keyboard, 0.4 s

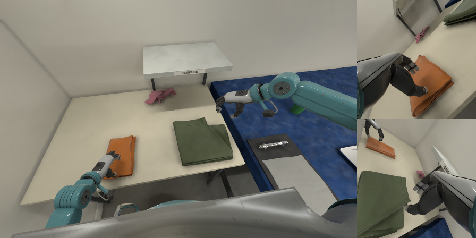R 209 426 366, -6 100 4, -84 -7 53, 47, tips 15 16 124, 21 77 126, 4 77 125. L -296 609 195, 0 97 22, 1 22 -97, 53, tips 15 -13 125, 21 -81 126, 4 -80 125. Base. Head -8 52. Camera 679, 0 79 61, 100 0 0

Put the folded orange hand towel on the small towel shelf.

R> x1 L> d6 f6 s7 q6 x1
